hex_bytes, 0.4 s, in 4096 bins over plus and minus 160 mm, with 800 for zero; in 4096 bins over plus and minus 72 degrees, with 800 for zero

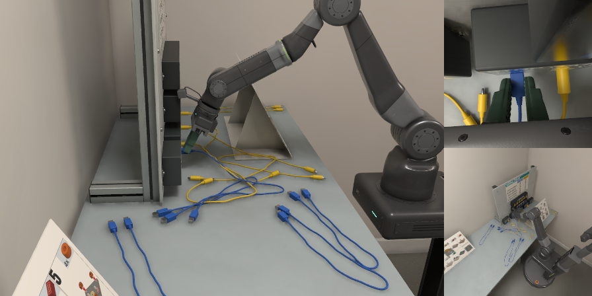R -93 534 1214, -44 90 -4, -9 0 100, 15. Base. Camera 613, 1 40 92, 100 -2 0

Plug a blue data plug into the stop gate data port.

7FB7FF7F68027F7804C1E800800800
